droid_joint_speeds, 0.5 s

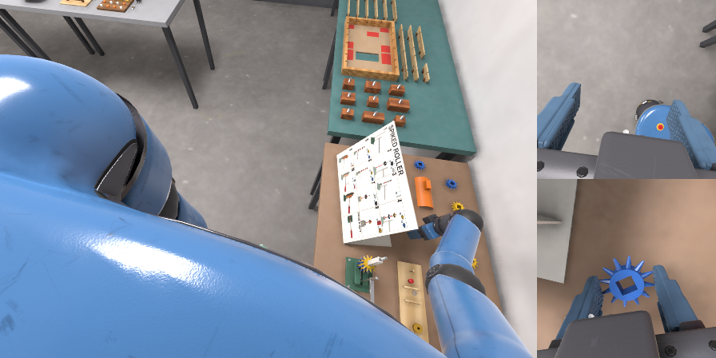R joints 18 32 36 7 -66 -73, 578 -347 844, 7 10 -99, 80 -60 0, 56. L joints 87 -10 128 24 -106 -58, 182 517 1058, 40 15 -91, 34 -94 0, 94. Torso joints 842. Base. Camera 85 32 1747, 39 23 -89, 51 -86 0

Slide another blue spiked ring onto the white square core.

[0.12, -0.43, 1.03, -0.03, -0.58, 0.17, 0.47, 0.00, 0.00, 0.00, 0.00, 0.00, 0.00, 0.00, 0.000, 0.000, 0.000, 0.000]
